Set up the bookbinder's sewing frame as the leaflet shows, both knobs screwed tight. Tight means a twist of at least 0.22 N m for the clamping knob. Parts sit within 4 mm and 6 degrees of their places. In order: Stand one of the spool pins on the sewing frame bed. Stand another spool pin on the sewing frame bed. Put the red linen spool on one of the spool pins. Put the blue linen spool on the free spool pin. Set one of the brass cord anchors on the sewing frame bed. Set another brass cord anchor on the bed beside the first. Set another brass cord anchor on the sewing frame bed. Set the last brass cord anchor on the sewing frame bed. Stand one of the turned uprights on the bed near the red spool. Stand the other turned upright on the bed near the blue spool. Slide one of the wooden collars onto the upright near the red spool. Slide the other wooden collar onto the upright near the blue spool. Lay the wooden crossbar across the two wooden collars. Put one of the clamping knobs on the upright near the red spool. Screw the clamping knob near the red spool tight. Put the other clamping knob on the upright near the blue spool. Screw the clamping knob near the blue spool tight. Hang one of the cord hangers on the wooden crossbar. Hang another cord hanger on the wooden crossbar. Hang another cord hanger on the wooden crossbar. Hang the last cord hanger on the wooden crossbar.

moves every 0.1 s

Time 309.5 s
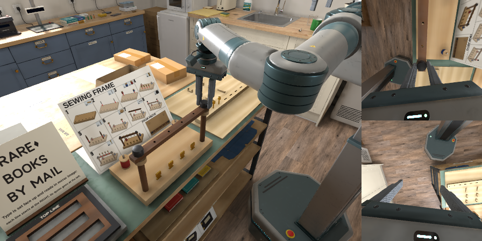C539 R685572562500600500415500448128e764532575 L521624416500600500416500554033e551557336

L502499499500567500500
L502499499500567500500e499501500
L501499499500565500500
L501499500500556500500
L501499500500546500500e497501502
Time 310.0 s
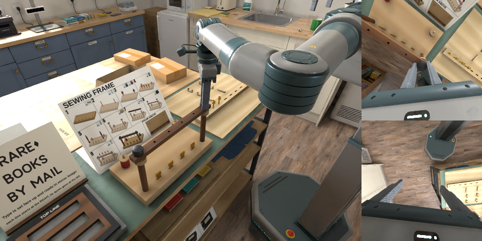C539 R685573562500600500415500448128e764532575 L521624416500600500506500600033e551557336

L501499499500539500500
L501499499500536500500
L501499499500535500500
L501499499500534500500e499501500
L501499499500524500500
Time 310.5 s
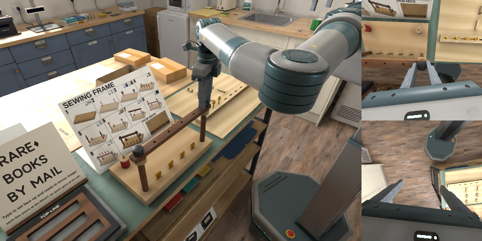C539 R685573562500600500415500448128e764532575 L521624416500600500556500583033e551557336

L501499499500514500500
hold
hold
hold
L501499499500501500517
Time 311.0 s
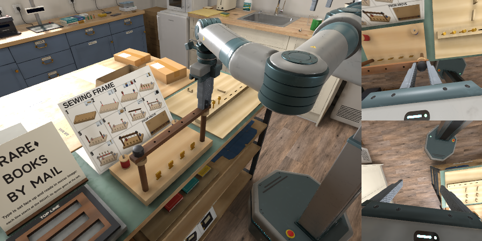C539 R685573562500600500415500448128e764532575 L521624416500600500565500576033e551557336

hold
hold
hold
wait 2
L502488500
L501478501
